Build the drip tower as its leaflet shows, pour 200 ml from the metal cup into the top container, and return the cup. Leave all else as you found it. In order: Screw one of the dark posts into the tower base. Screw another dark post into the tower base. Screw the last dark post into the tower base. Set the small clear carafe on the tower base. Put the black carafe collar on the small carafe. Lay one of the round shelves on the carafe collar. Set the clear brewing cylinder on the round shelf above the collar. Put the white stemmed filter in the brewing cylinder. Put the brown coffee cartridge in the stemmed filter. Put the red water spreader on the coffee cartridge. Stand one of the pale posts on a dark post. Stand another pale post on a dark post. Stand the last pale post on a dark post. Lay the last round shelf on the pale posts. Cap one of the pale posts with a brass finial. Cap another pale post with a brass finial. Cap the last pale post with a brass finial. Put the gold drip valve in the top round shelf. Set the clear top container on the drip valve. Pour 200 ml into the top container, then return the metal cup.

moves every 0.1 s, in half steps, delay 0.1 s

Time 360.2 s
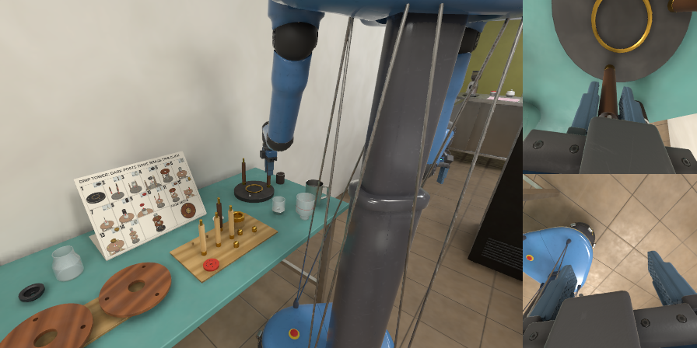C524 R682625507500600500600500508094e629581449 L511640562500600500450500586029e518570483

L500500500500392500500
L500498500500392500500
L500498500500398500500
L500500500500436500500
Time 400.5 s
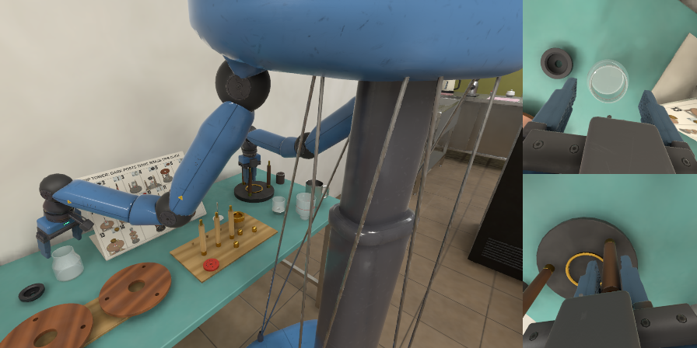C524 R488640538500600500415500447029e544576481 L348637413469594514540500592082e445593397

hold
hold
hold
hold
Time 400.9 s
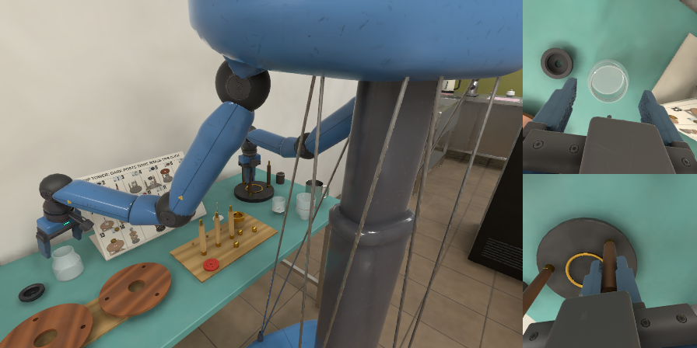C524 R488640538500600500416500446019e544576481 L348637413469594514540500592082e445593397

R502500501500508500500
R502500501500548500500
R502500501500588500500
R502500501500606500500
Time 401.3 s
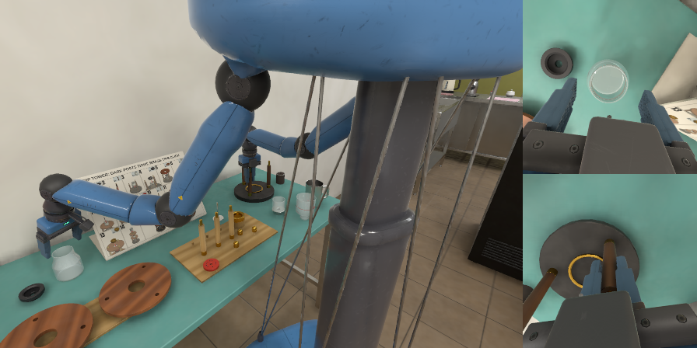C524 R488640538500600500405500469019e544576481 L348637413469594514540500592082e445593397

R500500500500608500500
R500500500500608500500
R500500500500610500500
R500500500500610500500
